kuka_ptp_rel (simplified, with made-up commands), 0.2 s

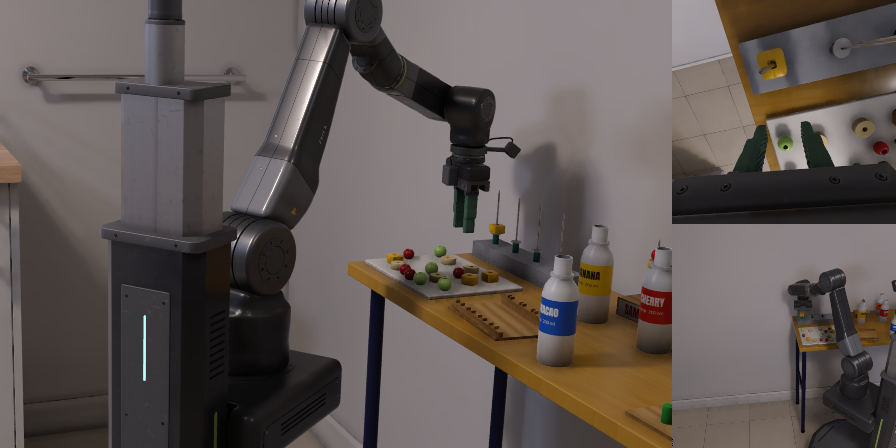R joints 13 37 73 0 69 36, 576 -182 893, 0 0 -100, -74 -67 0, 37. Torso joints 337. Base. Camera -1405 -837 1352, 88 41 -22, 43 -90 4

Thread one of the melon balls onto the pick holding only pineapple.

PTP_REL {A1 -1.63, A2 -1.90, A3 4.66, A4 -0.09, A5 -2.87, A6 5.60}
GRIP(33.3)
